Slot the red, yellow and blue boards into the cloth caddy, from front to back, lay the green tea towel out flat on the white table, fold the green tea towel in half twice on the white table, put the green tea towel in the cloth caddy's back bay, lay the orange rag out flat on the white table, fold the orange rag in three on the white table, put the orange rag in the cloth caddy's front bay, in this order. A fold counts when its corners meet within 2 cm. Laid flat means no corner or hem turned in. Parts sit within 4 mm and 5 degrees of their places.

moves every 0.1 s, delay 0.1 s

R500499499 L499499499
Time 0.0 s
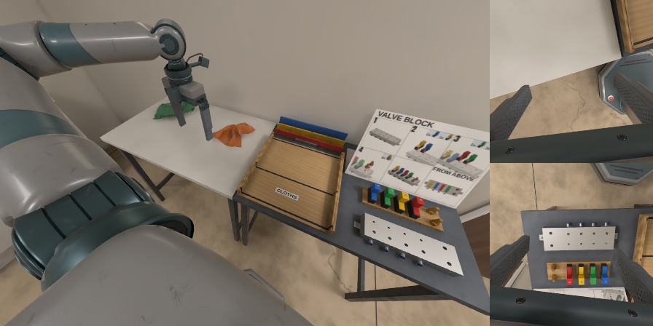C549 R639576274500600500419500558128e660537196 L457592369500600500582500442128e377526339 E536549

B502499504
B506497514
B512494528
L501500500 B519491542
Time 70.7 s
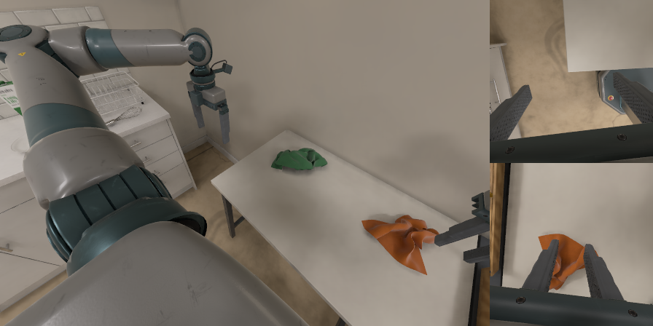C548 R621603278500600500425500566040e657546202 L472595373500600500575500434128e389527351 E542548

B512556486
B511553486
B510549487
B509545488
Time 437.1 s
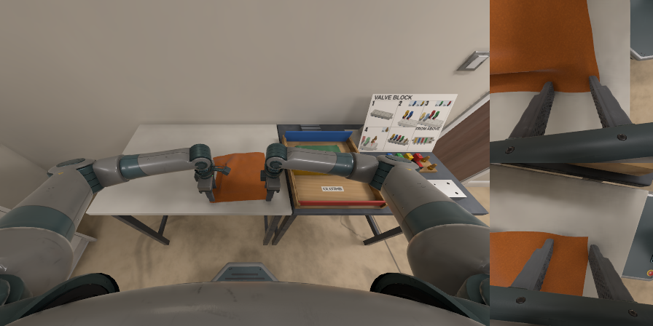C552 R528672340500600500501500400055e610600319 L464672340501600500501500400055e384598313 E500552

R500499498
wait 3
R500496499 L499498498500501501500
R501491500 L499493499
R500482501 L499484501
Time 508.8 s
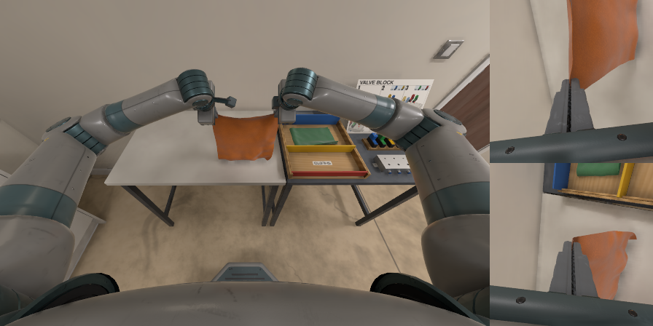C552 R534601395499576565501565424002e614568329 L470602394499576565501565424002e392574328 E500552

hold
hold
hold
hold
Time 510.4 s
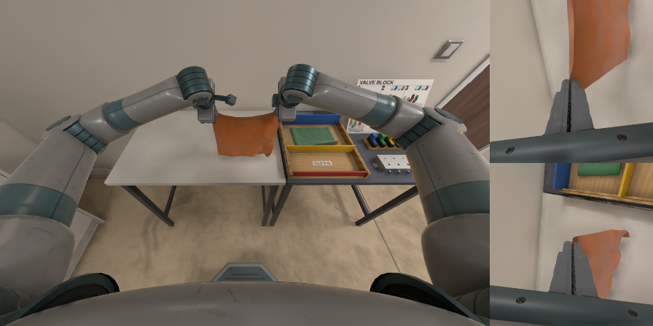C552 R534601395499577564501564423002e614568329 L470601394499576565501565424002e393574328 E500552

hold
hold
hold
hold
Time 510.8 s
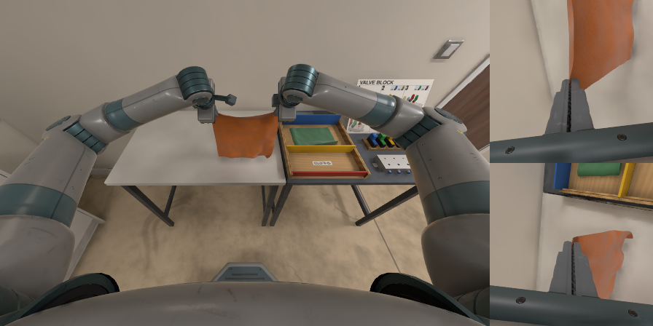C552 R534601395499577564501564423002e614568329 L470601394499576565501565424002e393573328 E500552

hold
hold
hold
hold
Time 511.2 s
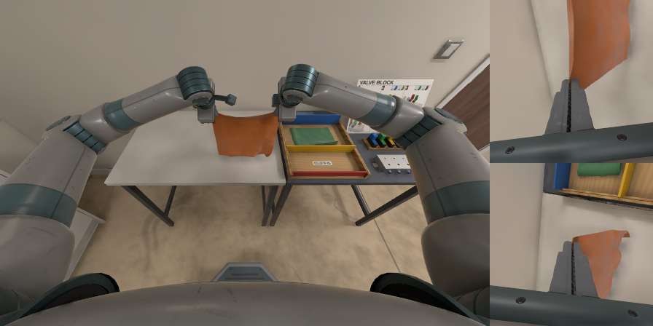C552 R534601395499577564501564423002e614568329 L470601394499576565501565424002e393573328 E500552

hold
hold
hold
hold
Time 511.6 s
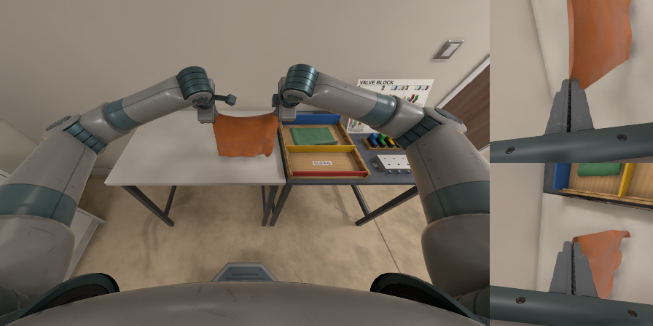C552 R534601395499577564501564423002e614568329 L470601394499576565501565424002e393573328 E500552

hold
hold
hold
hold
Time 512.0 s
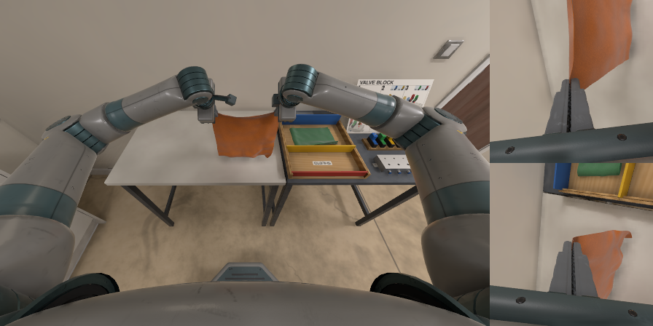C552 R534601395499577564501564423002e614568329 L470601394499576565501565424002e393573328 E500552

hold
hold
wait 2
R500502496 L500501497
R500506493 L499504494499500500500
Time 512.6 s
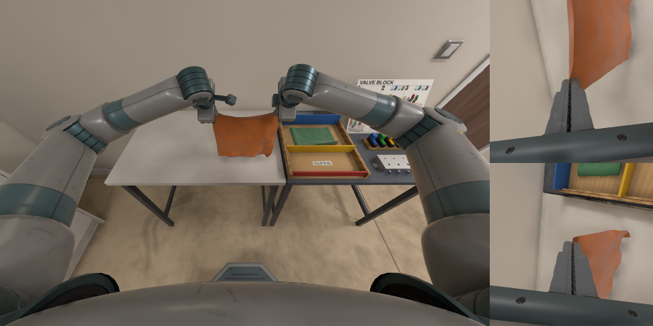C552 R534601395499577564501564423002e614568329 L470601394499576565501565424002e393573328 E500552

R499511489 L499508489
R497514485e501507498 L498512484
R496516482 L496513481
R495516480 L493513479
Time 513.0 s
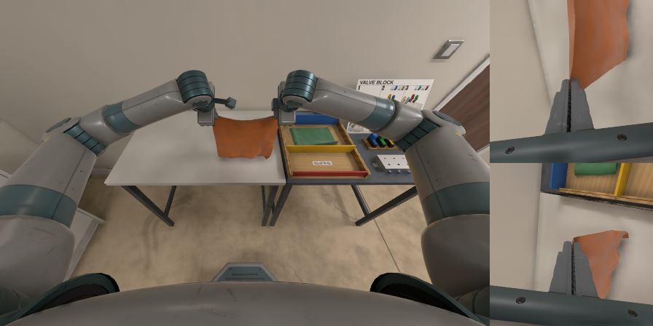C552 R534604393499577564501564423002e614569328 L470604392499577564501564423002e392575327 E500552

R493515478 L491512478
R491513477 L491512477
R490511477 L491511478
R491510477 L490512478
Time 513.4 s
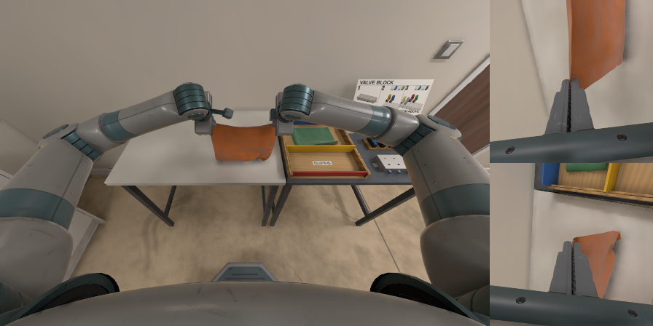C552 R532609386499576564501564424002e614572328 L468608385499577564501564423002e388578324 E500552

R492511476 L491512477499501500500
R493512475 L492513475
R493513474 L494513474
R494514474 L495513475
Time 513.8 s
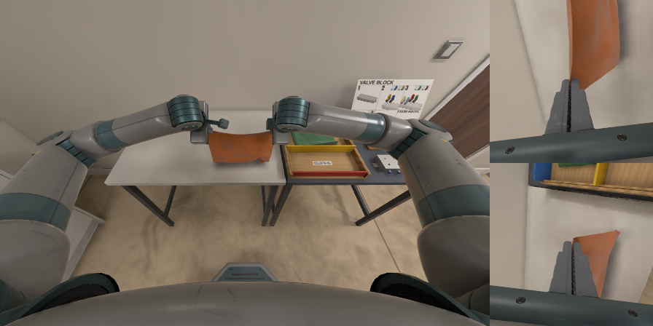C552 R529612379499576564501564424002e613576328 L465612379500577564501564423002e384581321 E500552

R494514475 L496512476
R495515475 L496512476
R497514475 L498512476
R498514475 L499511475
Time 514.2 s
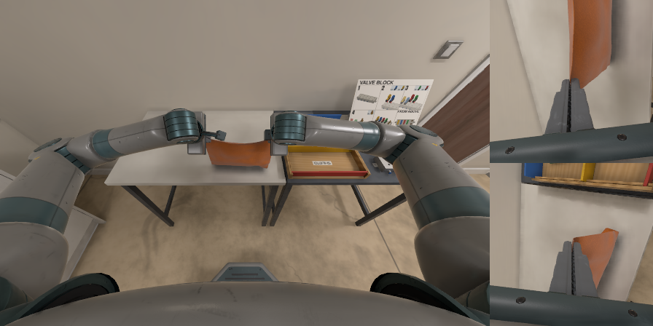C552 R527617372499576564501564424002e611580328 L463616371500577564501564423002e382584318 E500552

R499514476 L500513475
R499514476 L500514475
R499514476 L500514476
R499513475 L500514475
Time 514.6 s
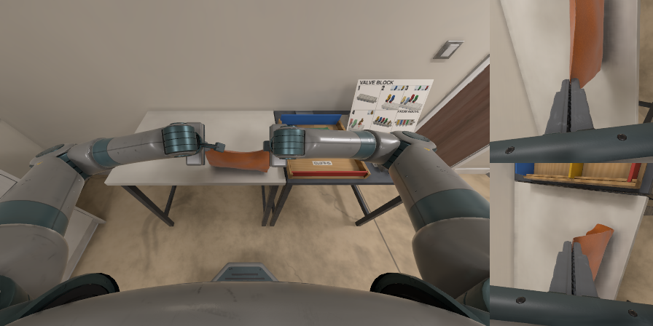C552 R527622364499576565501565424002e610584327 L463620364500577564501564423002e381588316 E500552

R499512475 L500513475e499509494
R500512475 L499512474
R500509478 L499509478
R500506482 L499506482
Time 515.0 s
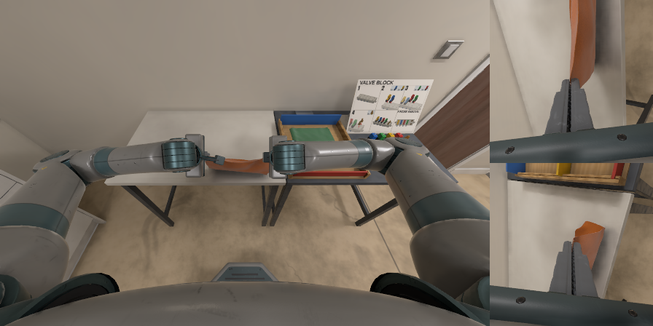C552 R526626357499576565501565424002e609589325 L463625356500577564501564423002e381591314 E500552

R500503488 L500503489
hold
hold
hold
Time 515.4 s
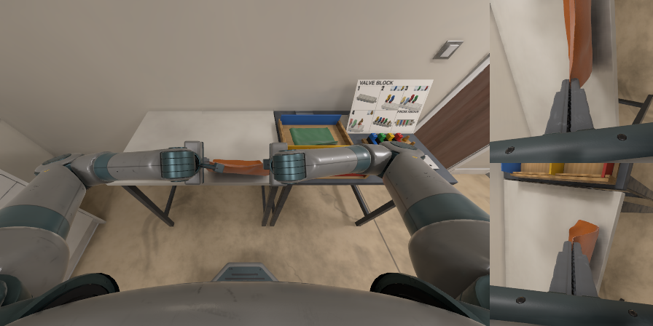C552 R526628353499576564501564424002e609591325 L463627352500577564501564423002e381593313 E500552

hold
hold
L501499498
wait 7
R500497500499500500500e500490505 L500497500499500500500
R500493501497500500500e500482508 L500493501498500500500
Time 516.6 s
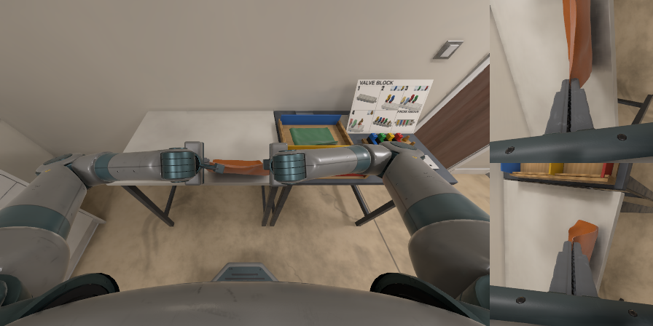C552 R526628352499577564501564423002e609591325 L463627352500577564501564423002e381593313 E500552

R500486503494500500500e501469512 L500487503495500500500
R500480505492500500500e502458514 L500482504493499500500e500474512
R500475506490500500500e503450514 L500478506491499500500e499462516
R500473506489501500500e504446513 L500475507489500500500e498453517
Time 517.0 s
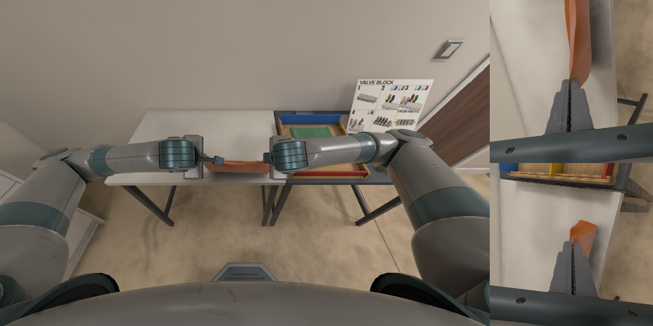C552 R526624354500580560501560420002e609583328 L463623353500580560501560420002e381590315 E500552

R500473506488501500500e504447511 L500474507488500500500e497450516
R500473507488501500500 L500473507488500500500e497449514
R500472508487500500500 L500473508487500500500e498450512
R500471509486500500500 L500473508486500500500
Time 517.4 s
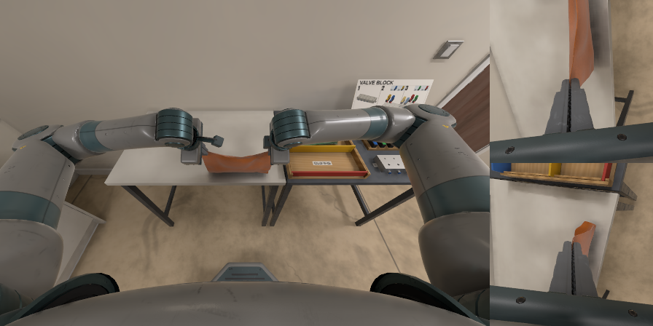C552 R526616356500587549501549413002e609567332 L463616356499587549501549413002e381575320 E500552

R501471511485500501500 L500473510485500500500
R501472511484500501500 L501473510485500500500e505465509
R501473511485500501500 L501473511485500499500e506462508
R501475510486500500500 L502475510486500499500
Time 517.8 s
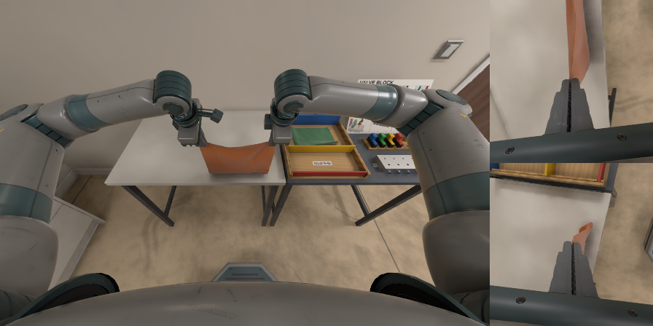C552 R526607360500594534501534406002e610558333 L463607359499594534501534406002e381562323 E500552

R500479507489500500500 L502479507488500499500
R500485505492500500500e497481503 L501485504491500500500
R500491502
R500495500 L500495500
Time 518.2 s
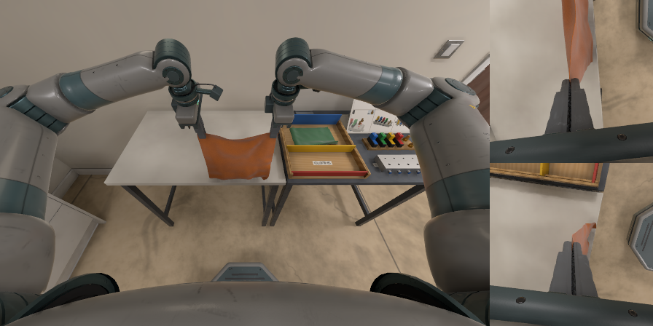C552 R526601362500597522501522403002e608552334 L463601361500598522501522402002e383553325 E500552

L501497499
R500499499499500500500
hold
hold
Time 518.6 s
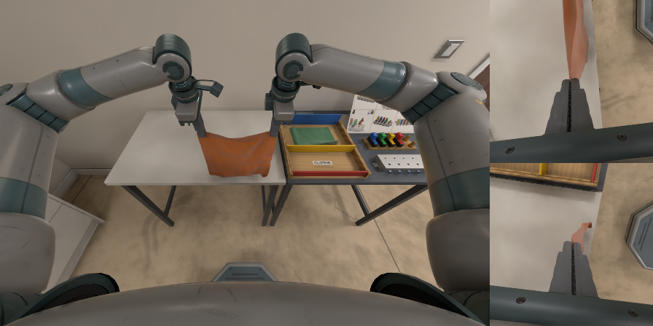C552 R526600363500598521501521402002e608550334 L463600362500598521501521402002e384552326 E500552

hold
hold
hold
hold
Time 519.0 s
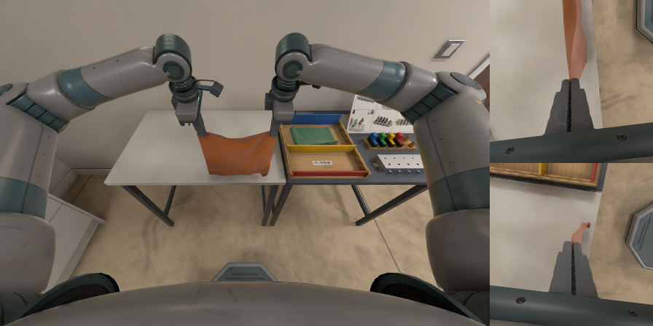C552 R526600363500598521501521402002e608550334 L463600362500598521501521402002e384552326 E500552

hold
hold
hold
hold
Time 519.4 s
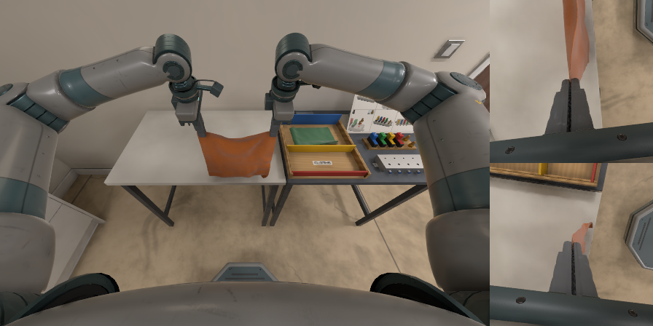C552 R526600363500598521501521402002e608550334 L463600362500598521501521402002e384552326 E500552

hold
hold
hold
hold
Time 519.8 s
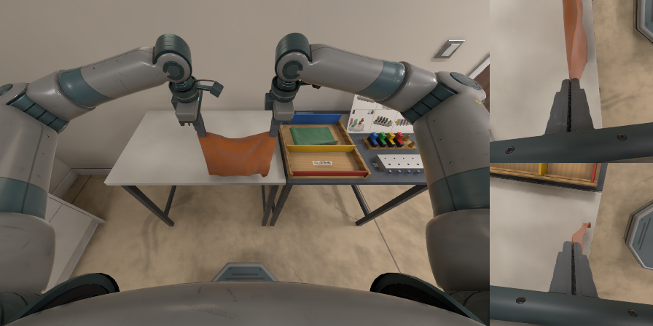C552 R526600363500598521501521402002e608550334 L463600362500598521501521402002e384552326 E500552

hold
hold
R501502501 L499502501
R501505503499500500500 L498505504499500500500
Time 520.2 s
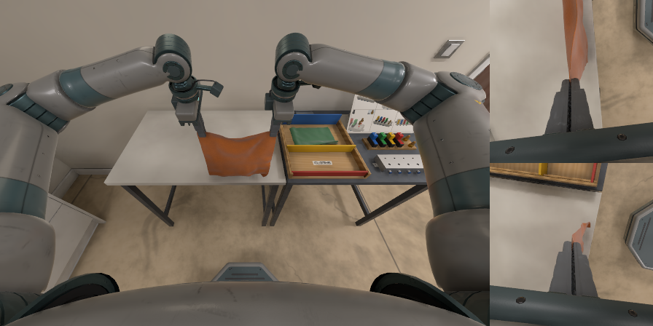C552 R526600363500598521501521402002e608550334 L463600362500598521501521402002e384553326 E500552

R501511507498500500500 L497510508498500500500
R502516511497499500500 L498513512497500499500
R502518514497499500500 L498516515496500499500
R501517516497500501500 L499517517496500500500
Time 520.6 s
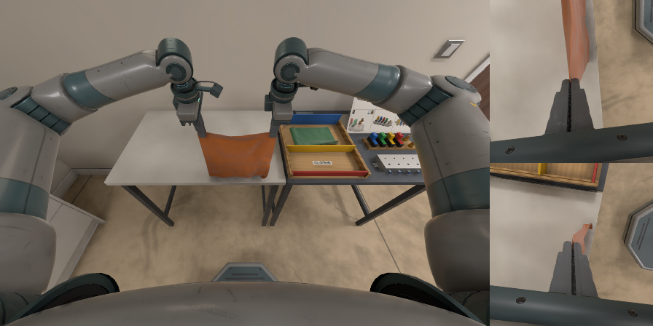C552 R527604366500598518501518402002e608551334 L462603365500598519501519402002e384554326 E500552

R501516518497500501500 L500517519496500500500
R501516520497500500500 L501516520497500500500
R501516520496500500500 L501516521497500500500
R500516519496500500500 L499515521497500500500
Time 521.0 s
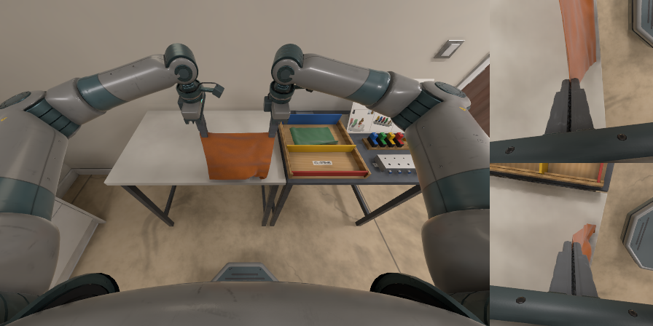C552 R527609372500599514501514401002e607555334 L462609371500599514501514401002e386557327 E500552

R499516519497500500500 L499515521497500500500
R498516519497500500500 L499515521497500500500e512504506
R499516520497500500500 L499515520497500500500
R500516521497500500500 L499515520497500500500
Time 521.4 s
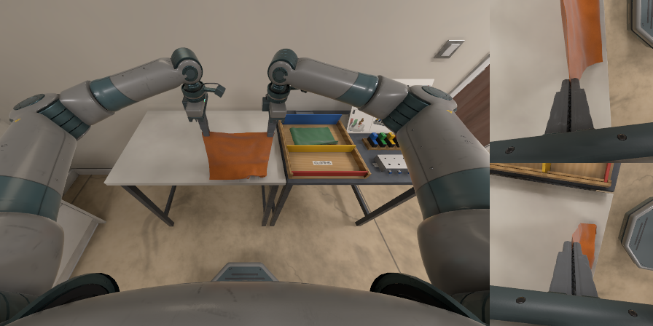C552 R527615378500600510501510401002e604558335 L462615378500600510501510400002e389560328 E500552

R500516521497500500500 L499515521497500500500
R499515522497500500500 L500515522497500500500
R500514522497500500500 L499514523497500500500
R500513522497500500500 L499514522497500500500
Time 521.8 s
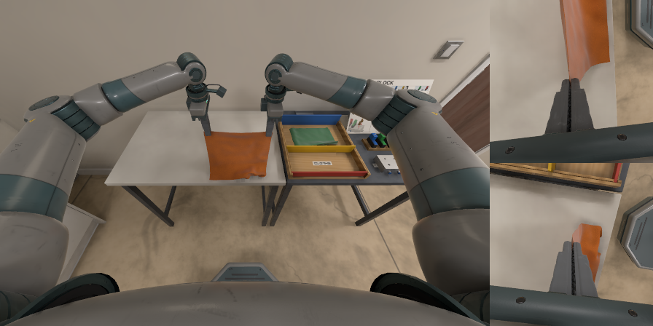C552 R526621385500600506501506400002e599561337 L462620385500600506501506400002e393562330 E500552

R501513522497500500500 L500514521497500500500
R501512522 L500514520
R500512522498500500500 L501514520498500500500
R500511522498500500500 L500512520498500500500
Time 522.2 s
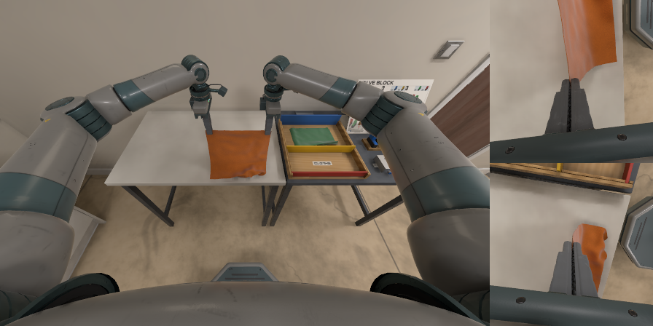C552 R526625393500600502501502400002e594562338 L462625392501600502501502400002e398563332 E500552

R500510519 L500509518
R501507514499500500500 L500506514
R501504508 L500503509
L500501503500500500500
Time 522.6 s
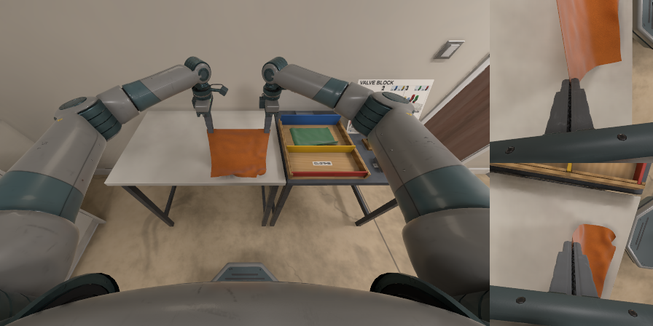C552 R526629399500600500501500400002e589564339 L461628398501600500501500400002e403565334 E500552

hold
L500499499
hold
hold
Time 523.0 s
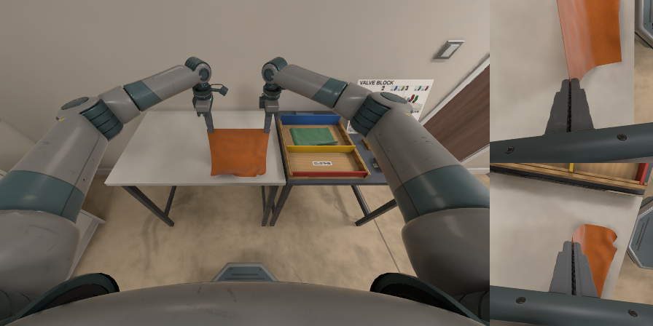C552 R526629399500600500502500400002e588564340 L461629399501600500501500400002e404565335 E500552

hold
hold
hold
hold
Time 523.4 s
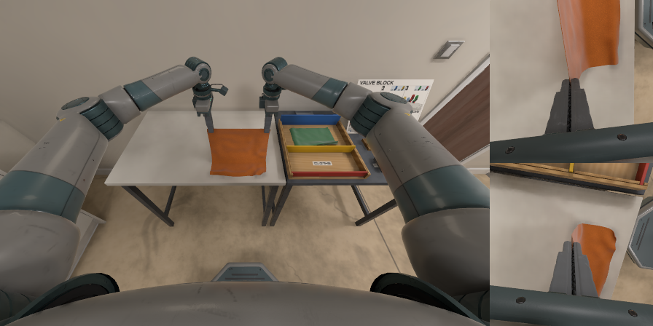C552 R526629399500600500501500400002e588564340 L461629399501600500501500400002e404565335 E500552

hold
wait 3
R500499496 L500499495
R499499492501500500500 L500499492501500501500
R499499487 L501500486
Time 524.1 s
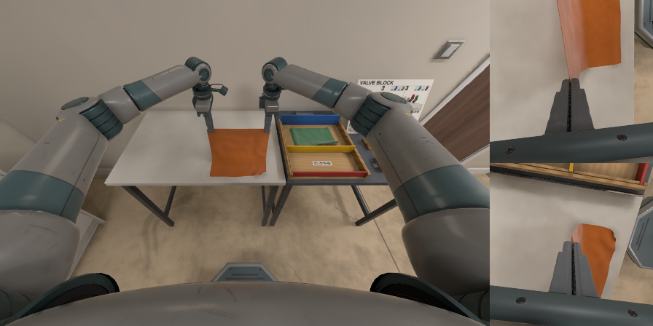C552 R526629399500600500501500400002e588564340 L461629398501600500501500400002e404565335 E500552

R498499482502500500500 L501500481502500501500
R499500478502500500500 L501501477
R499500476503501500500e514502496 L500502476502499500500
R500501476 L500503476502499500500e486503493
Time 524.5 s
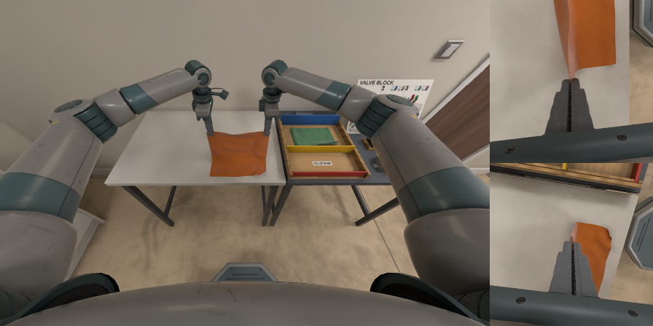C552 R526629394500600503501503400002e592565339 L462629393500600503501503400002e400566333 E500552

R499502477502500500500 L501504476502500500500
R498504477502500500500 L500504476502500500500
R498506476502500500500 L500505476502500500500
R498506476503500500500 L500505477503500500500
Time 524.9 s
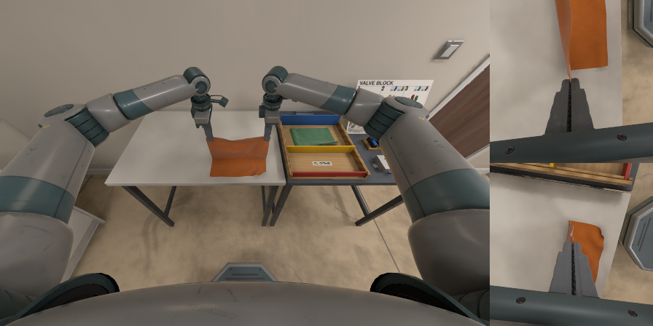C552 R525631387500600506501506400002e597565337 L462631386500600505502505400002e395567331 E500552

R500506477 L500505477503500500500
R500507477503500500500 L501506477503500500500
R500508478 L500507477502500500500
R500510478502500500500 L500509477502500500500
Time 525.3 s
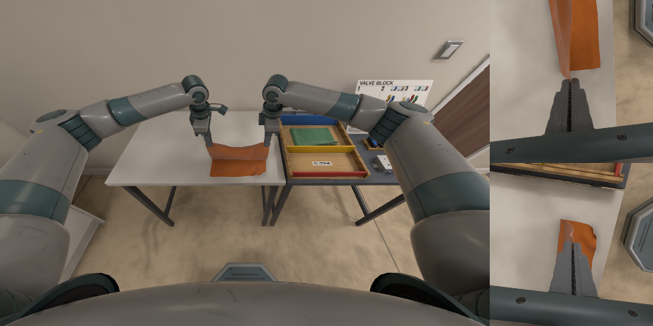C552 R525633380500600509501509400002e600567335 L462633379499600509502509400002e391569328 E500552

R501511479502500500500 L499510478502500500500
R501512479503500500500 L499511479502500500500
R501511479 L499511481502500500500
R501510482502500501500 L500510483502500500500
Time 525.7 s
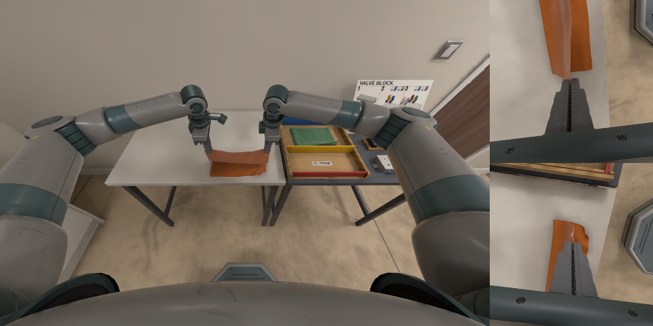C552 R525637374500599512501512401002e604570334 L461636373499599512502512401002e387572325 E500552

R501507485 L500507486
R500504491 L500504490
hold
R500500497 L500500497
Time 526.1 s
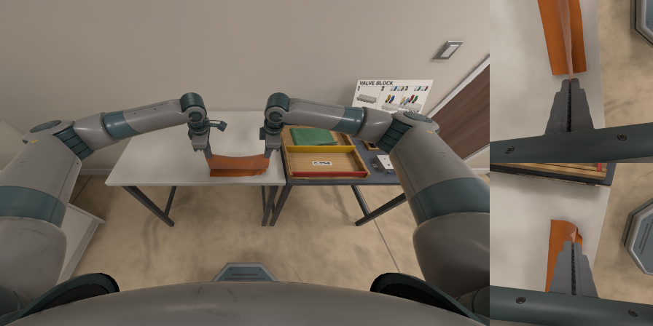C552 R526639370500599513501513401002e606572332 L461639369499599513502513401002e385574324 E500552

hold
hold
R500499499501500500500
hold
hold
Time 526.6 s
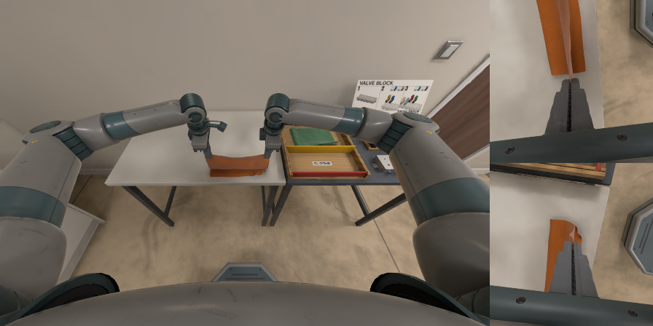C552 R526639370500599514501514401002e606573332 L461639368499599513502513401002e385574323 E500552

L500499499501500500500
hold
hold
R500502498 L500502499500500500500
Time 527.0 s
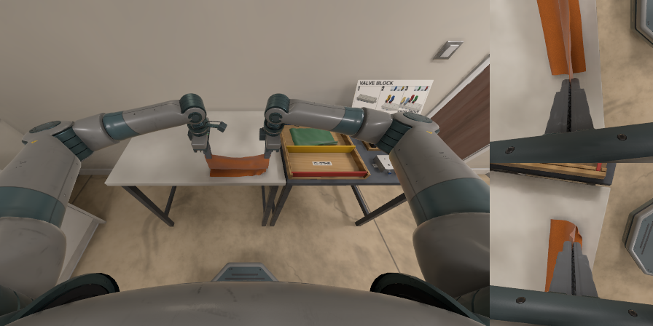C552 R525639370500599514501514401002e606573332 L461639368499599514502514401002e385574323 E500552

R500505497499500500500 L500505498499500500500
R500510495498500499500 L501510497498500500500
R500514494497499499500 L501513496497500500500
R500517493497499500500 L500516495497501500500
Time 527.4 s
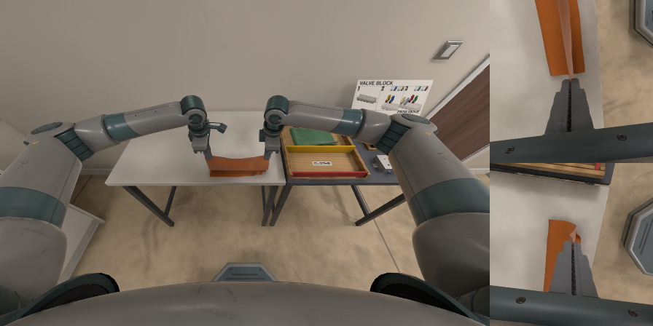C552 R525641369500599513501513401002e606574332 L461641368499599512502512401002e385575323 E500552

R500517493497499500500 L499516493497501500500
R500517492496500500500 L499517491497501500500
R500517490496500500500 L500516490496500500500
R500516488495500500500 L500516488496500500500
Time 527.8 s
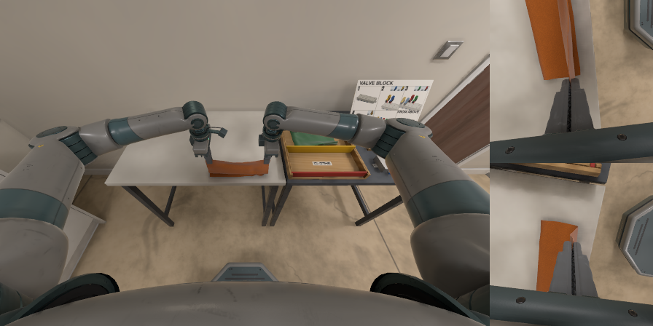C552 R525647367500600509501509400002e605577331 L461647366500600509501509400002e385578323 E500552

R501515487495500500500 L501515487495500500500
R501514486495500500500 L501514486495500500500
R501514485496500500500 L502513486495500500500
R502512486496500500500 L502511487496500500500
